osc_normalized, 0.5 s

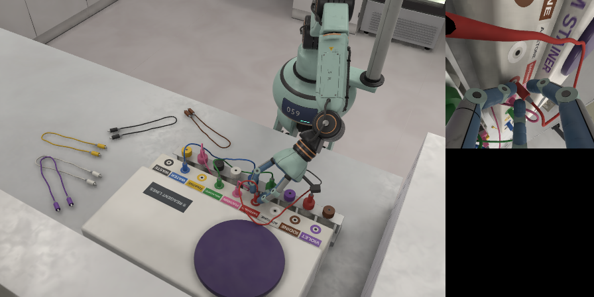R 676 118 140, 65 -40 -65, 55 -34 76, 19, tips 0 -13 147, 18 9 147, -17 10 147. Base. Camera 1360 392 1027, -62 -35 -70, -50 86 1

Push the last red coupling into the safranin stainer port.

[0.014, -0.005, 0.053, 0.096, 0.170, 0.000, 0.66, 0.000, -0.045, 0.000, 0.001, 0.006, -0.006, 0.000, 0.000, 0.000, 0.000, 0.000, 0.000]
